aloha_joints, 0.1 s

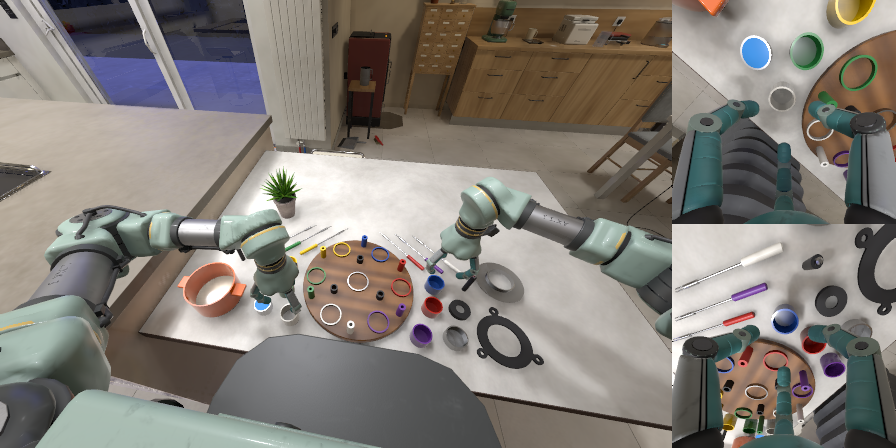R joints 75 43 -86 100 -135 104 27, 501 -228 122, 1 0 -100, -100 5 -1, 63, tips 0 -40 146, 34 20 146, -34 20 147. L joints 67 46 -83 134 -147 115 39, 347 181 122, 0 0 -100, 99 -16 0, 64, tips 0 40 146, 35 -20 147, -34 -20 146. Torso joints 431. Base. Camera 105 12 667, 68 11 -73, 16 -99 0
[1.168, 0.795, -1.451, 2.332, -2.566, 2.012, 0.685, 0.45, 0.000, 0.040, 0.146, 0.035, -0.020, 0.147, -0.034, -0.020, 0.146, 1.313, 0.751, -1.494, 1.744, -2.351, 1.812, 0.479, 0.44, 0.000, -0.040, 0.146, 0.034, 0.020, 0.146, -0.034, 0.020, 0.147, 0.431, 0.000, 0.000, 0.000]

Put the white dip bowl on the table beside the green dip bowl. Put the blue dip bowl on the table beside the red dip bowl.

[1.210, 0.794, -1.430, 2.336, -2.521, 2.041, 0.673, 0.45, 0.000, 0.040, 0.146, 0.035, -0.020, 0.147, -0.034, -0.020, 0.146, 1.350, 0.755, -1.493, 1.754, -2.332, 1.847, 0.465, 0.45, 0.000, -0.039, 0.146, 0.034, 0.020, 0.146, -0.034, 0.020, 0.147, 0.431, 0.000, 0.000, 0.000]
